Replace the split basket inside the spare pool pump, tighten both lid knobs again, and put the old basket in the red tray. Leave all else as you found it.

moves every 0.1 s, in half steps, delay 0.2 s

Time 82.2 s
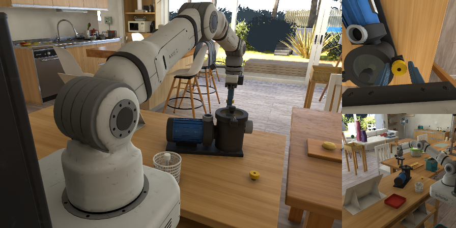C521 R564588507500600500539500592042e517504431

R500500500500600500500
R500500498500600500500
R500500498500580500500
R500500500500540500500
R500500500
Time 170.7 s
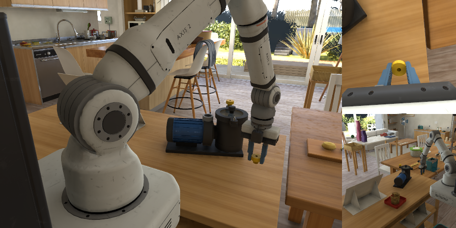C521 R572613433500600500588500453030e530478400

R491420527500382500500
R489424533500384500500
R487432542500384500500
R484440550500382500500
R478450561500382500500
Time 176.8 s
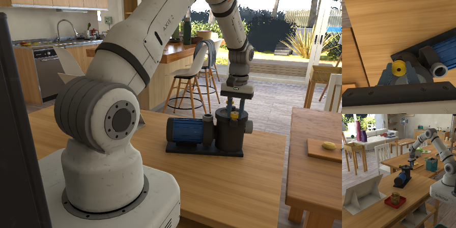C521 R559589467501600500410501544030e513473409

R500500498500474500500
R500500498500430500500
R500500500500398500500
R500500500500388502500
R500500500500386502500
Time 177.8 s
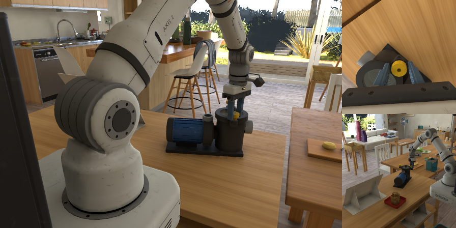C521 R559589466500600500431500428042e514473410

R498500500500386500500
R498498500500386500500
R498500500500384500500
R500500500500384500500
R500500500500386500500
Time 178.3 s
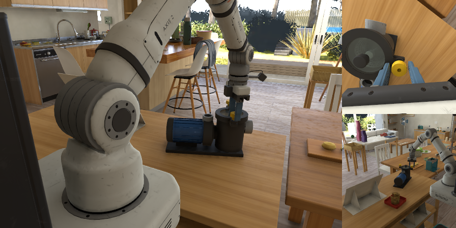C521 R559589466500600500527500404042e513473409

R500500498500386500500
R500500498500386500500
R500500500498386500500
R500500500498386500500
R498500500500386500500
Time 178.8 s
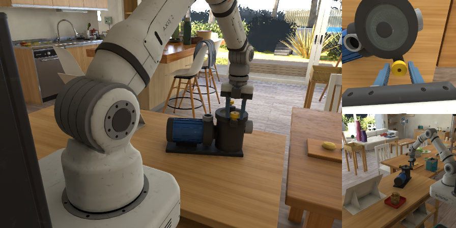C521 R559589466500600500597500476042e513473409

R500500498500386500500
R500498498500386500500
R500500500500386500500
R500500500500386500500
R500500500500386500500
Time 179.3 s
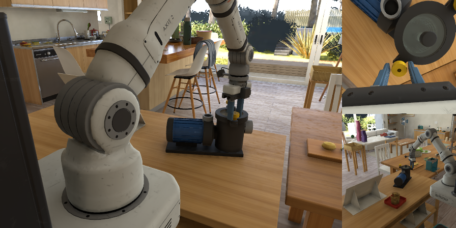C521 R559589466500600499570500571042e513473409

R500500500500386500500
R500500500500386500500
R498500500500386500500
R498500498500412500500
R500498498500456500500
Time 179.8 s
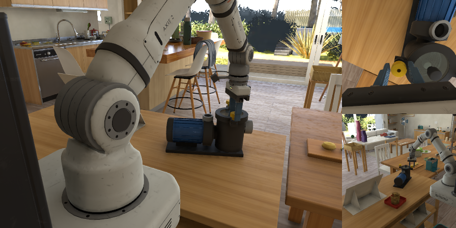C521 R559589466501600500474500597042e513473409

hold
R500500500502498500500
hold
R500500500500500500500
R500498500500502500460
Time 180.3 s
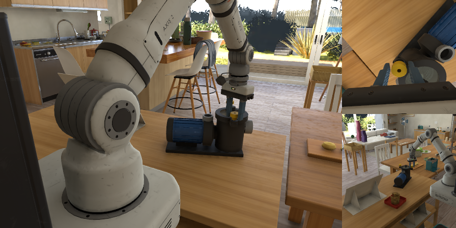C521 R559589466501600500438500578042e513472409

R500500500500500500460
R500500500500500500460
R500500500500500500467
hold
hold
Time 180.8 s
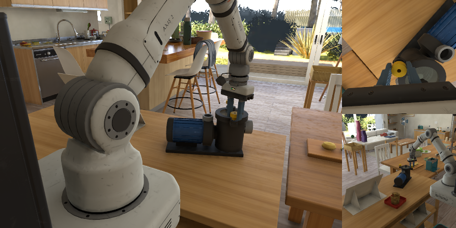C521 R559589466501600501438500578032e513472409

R500500500500526500500
R500500500500570500500
R500500500500602500500
R500500500500612500500
R500500498500614500500
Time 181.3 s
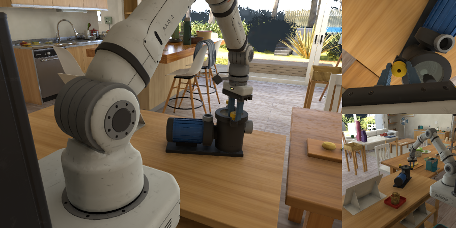C521 R559589466501600500466500594032e513472409

R500500498500614500500
R500500498500614500500
R500500498500614500500
R500500498500614500500
R500500498500614500500
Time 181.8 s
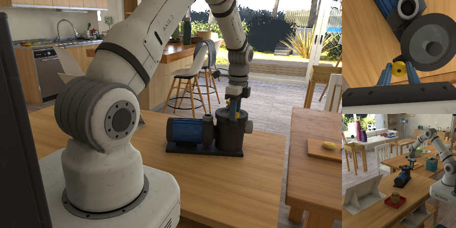C521 R559589466501600500564500577032e513473409

R500500498500614500500
R500500498500614500500
R500500498500614500500
R498500498500614500500
R498500498500616500500
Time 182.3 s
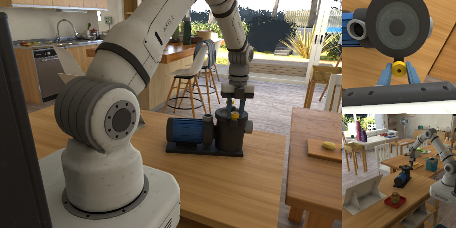C521 R559589466500600499599500484032e514473410

R498500498500616500500
R498500500500614500500
R498500500500614500500
R496500499500614500500
R496500499500614500500
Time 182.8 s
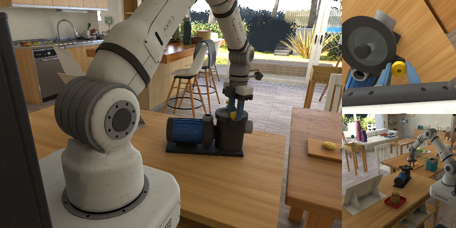C521 R559589466499600500536500407032e514473410

R496498499500614500500
R496498501500614500500
R496498501500614500500
R496498501500614500500
R498498502500614500500
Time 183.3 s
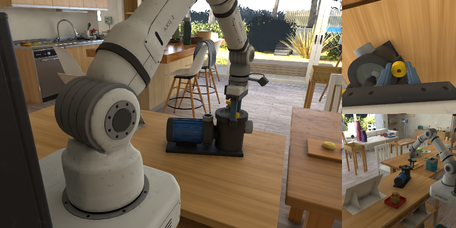C521 R559589466499600500438500422032e514473409

R498498502500614500500
R498498502500614500500
R498498502500614500500
R498498502500590500500
R498498502500546500500
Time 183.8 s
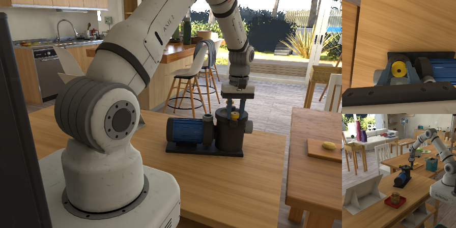C521 R559590466500600501401500514032e514473409

hold
hold
R500498502500500500514
R500498502500500500510
hold
hold
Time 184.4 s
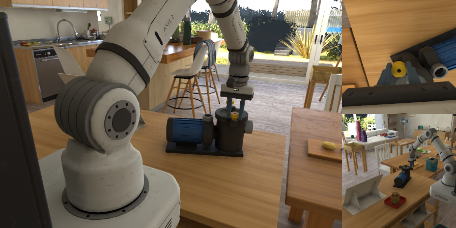C521 R559590466500600501410500544032e514473409

R500500500500492500500
R498500500500452500500
R498500500500410500500
R500498500500390500500
R500498500500388500500
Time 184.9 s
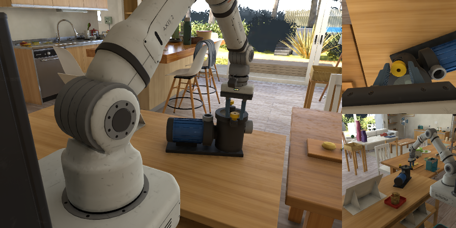C521 R559589467500600501405500531042e514473409

R500500500500386500500
R500500500500386500500
R500500500500386500500
R500500500500386500500
R500500500500386500500
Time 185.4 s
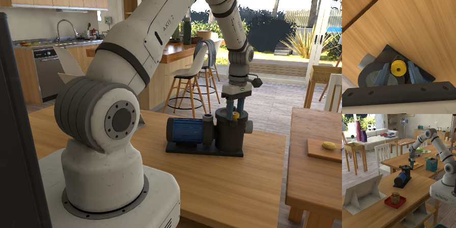C521 R559589467500600501424500435042e514473409

R500500500500386500500
R500498498500386500500
R500498498500386500500
R500498500500386500500
R500500500500386500500
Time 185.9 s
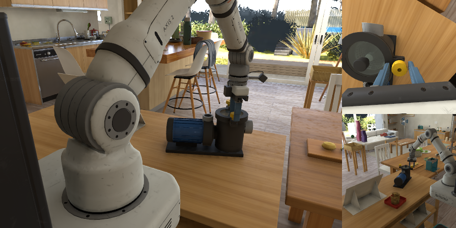C521 R559589466499600500517500402042e514473410

R500500500500386500500
R500500500500386500500
R500498500500386500500
R500498500500386500500
R500500500500386500500
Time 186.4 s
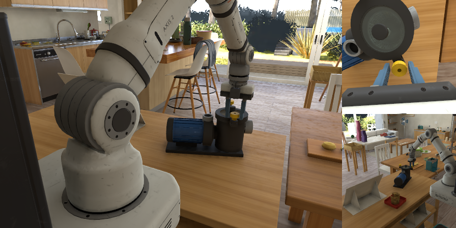C521 R559589466499600500594500465042e514473410

R500500500500386500500
R500500500500386498500
R500498500500386498500
R500498500500386500500
R500500500500386500500
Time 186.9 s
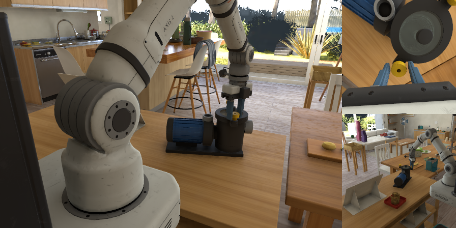C521 R559589467500600499577500563042e513473410

R500502500500386500500
R500500500500386500500
R500498500500386500500
R500498498500392500500
R500498498500432500500
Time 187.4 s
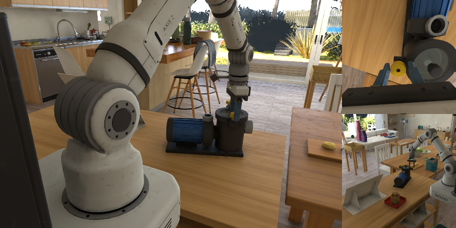C521 R559589467501600500485500599042e513473410

R500500500500474500500
hold
hold
R500498500500500500460
R500498498500500500460
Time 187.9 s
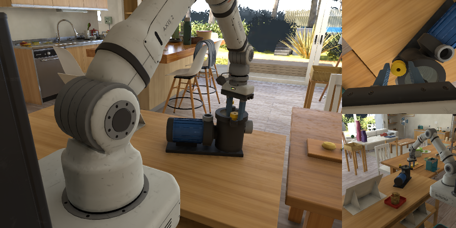C521 R559589467501600500438500578042e514473410

R500500500500500500460
R500500500500500500467
hold
hold
R498500502500508500500
R498500500500548500500
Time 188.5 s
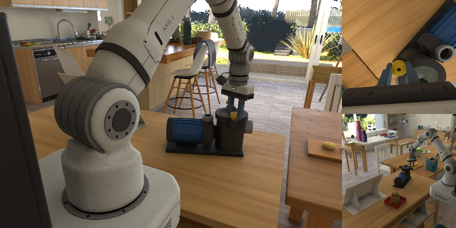C521 R559589467501600500438500578030e514473409

R500500500500590500500
R500500500500610500500
R500500500500614500500
R500502502500614500500
R500502502500614500500
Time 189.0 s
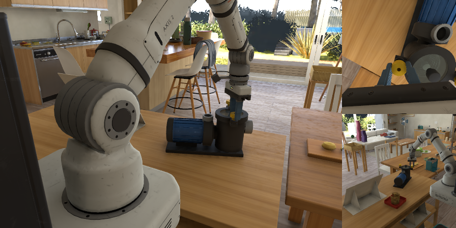C521 R559589466501600500486500599030e514473409

R500502502500614500500
R500502502500614500500
R500502502500614500500
R500500502500614500500
R500500502500614500500
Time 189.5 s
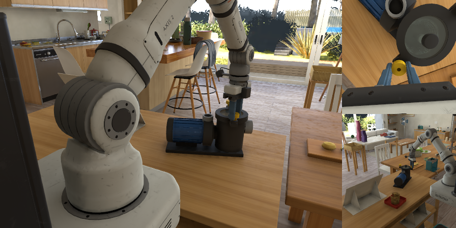C521 R559589466500600499578500562030e514473409

R500502502500614500500
R500502502500616500500
R500500502500616500500
R500500502500614500500
R499500504500614500500
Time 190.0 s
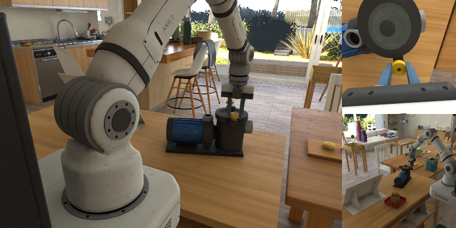C521 R559589466500600499593500464030e514473409

R501500504500614500500
R501500504500614500500
R501500504500614500500
R502500502500614500500
R502500502500614500500
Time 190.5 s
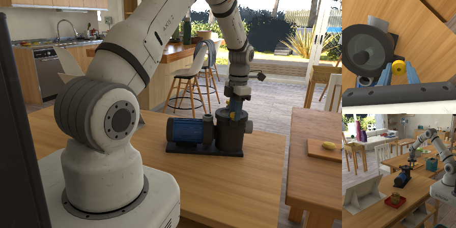C521 R559589466499600500516500401030e514473409

R502500502500614500500
R502500502500614500500
R502500502500614500500
R500500502500614500500
R500500502500614500500
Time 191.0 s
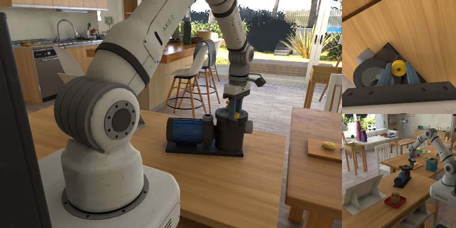C521 R559589466500600501423500436030e514473409

R500500502500614500500
R500500502500608500500
R500500502500570500500
hold
hold
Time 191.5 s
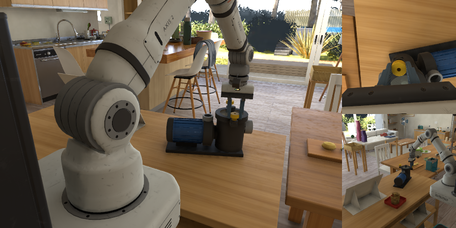C521 R559589467501600500405501533030e513473410

hold
R498500502502500500515
R498500502502500500511
hold
R498500502500498502500
hold
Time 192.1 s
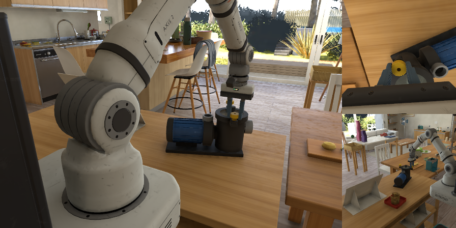C521 R559589467501600501410501544032e513473409

hold
R500500500500474500500
R500500498500430500500
R502500498500398500500
R502498500500388500500
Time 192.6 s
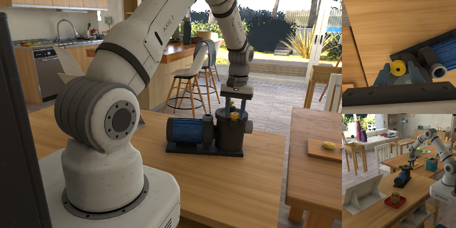C521 R559589467500600500407500537041e514473410

R500498500500386500500
R498500500500386500500
R500500498500386500500
R500500500500386500500
R500500500500386500500
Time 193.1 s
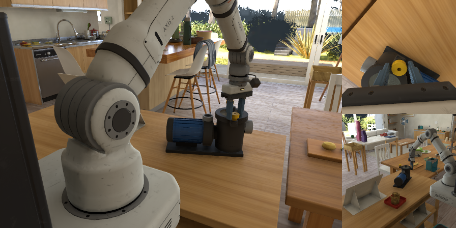C521 R559589467500600500418500443041e514473410

R500500500500386500500
R500498500500386502500
R498498500500386502500
R498500498500386500500
R500500498500386500500
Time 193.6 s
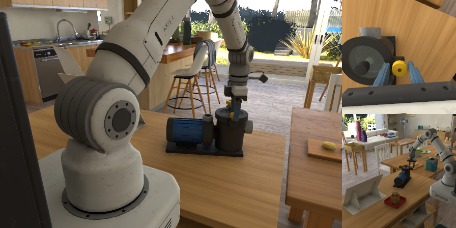C521 R559589467499600500507500400041e514473410

R500500500500386500500
R500500500500386500500
R500500500500386500500
R500500500500386500500
R500500500500386500500
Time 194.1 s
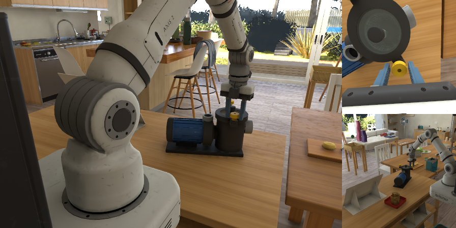C521 R559590466500600499590500456041e514473410

R500500500500386500500
R500498500500386500500
R500498500500386500500
R500500500500386500500
R500500500500386500500
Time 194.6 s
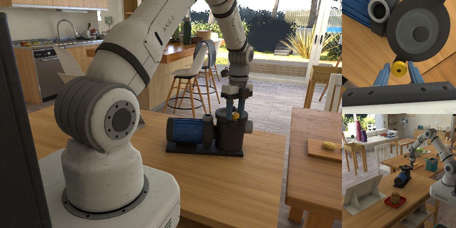C521 R559590467500600499584500555041e514473410

R500500498500386500500
R500500498500386500500
R500500500502386500500
R500498500502386500500
R500498500500410500500
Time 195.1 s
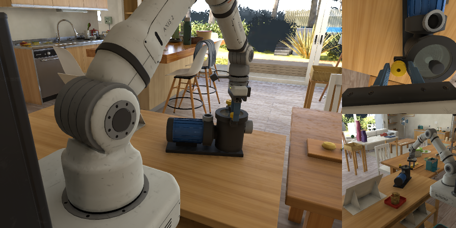C521 R559590467501600499495501600041e514473410

R500500500500454500500
hold
hold
hold
R500498500500500500460
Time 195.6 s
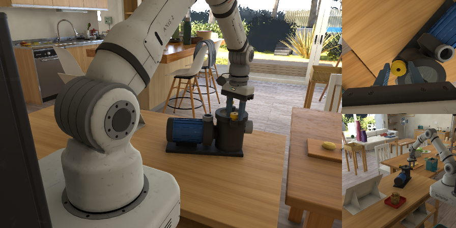C521 R559590467500600500438500578041e514473410

hold
hold
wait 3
R498500500
hold
R498500500500526500500
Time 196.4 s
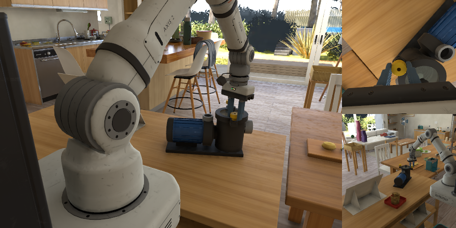C521 R559589467500600500438500578032e514473410

R498500500500570500500
R498500500500602500500
R498500500500614500500
R498500502500616500500
R498500502500616500500
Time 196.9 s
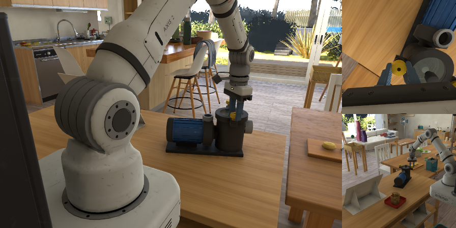C521 R559589467500600500475500597031e514473409

R497500504500614500500
R497500504500614500500
R497500504500616500500
R499500504500616500500
R499500504500616500500
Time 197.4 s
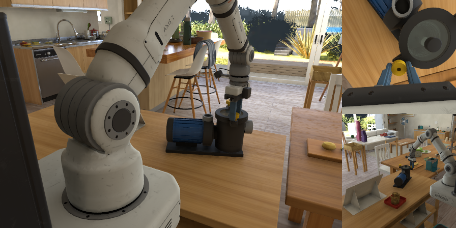C521 R559590466500600500571500571031e514473409

R499500504500616500500
R499500504500616500500
R501500504500616500500
R501500504500616500500
R501500504500616500500
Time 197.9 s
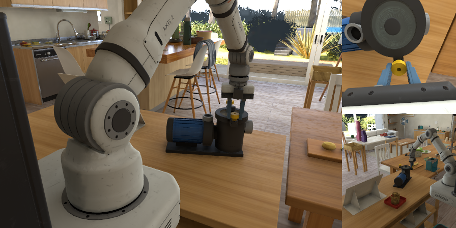C521 R559590466500600499597500474031e514473410

R501500504500616500500
R503500505500616500500
R504500503500616500500
R504500503500616500500
R504500503500616500500
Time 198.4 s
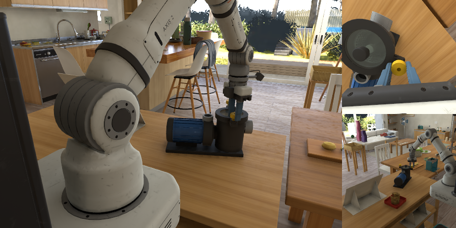C521 R559590466499600500526500404031e514473410

R504500503500616500500
R504500501500616500500
R502500500500614500500
R502500500500614500500
R502500500500616500500
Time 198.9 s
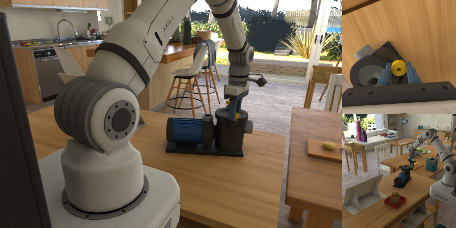C521 R559590467499600500430500429031e514473410

R502500498500616500500
R500500498500614500500
R500500500500590500500
R498500500500546500500
hold
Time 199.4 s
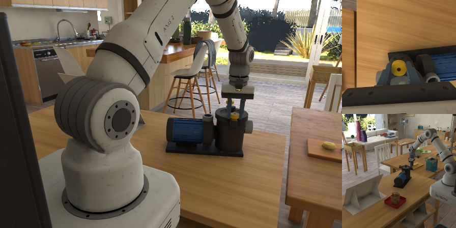C521 R559590467500600501403500525031e514473410

R498500500
hold
R498500500500500500515
R498500500500500500510
hold
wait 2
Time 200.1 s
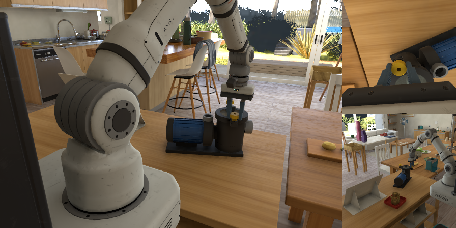C521 R559590467500600501410500544034e514473410

hold
R500500498500476500500
R500500498500432500500
R500500498500402500500
R500500500500392500500
